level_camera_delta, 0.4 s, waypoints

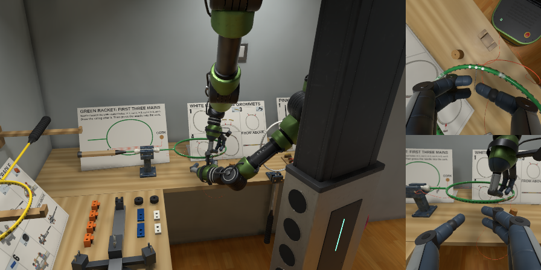R 19 651 1122, -19 24 95, 97 -10 22, 29, tips 0 -24 145, 12 22 146, -12 22 146. L 91 668 1272, 21 97 15, -54 24 -81, 5, tips 0 12 130, 12 -10 131, -12 -10 131. Base. Camera 1561, 1 42 91, 100 -3 0

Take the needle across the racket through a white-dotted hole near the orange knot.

R500500500500500500499t500500500i500500500m500500500 L508500496499499499501t500500500i500500500m500500500 B500500500
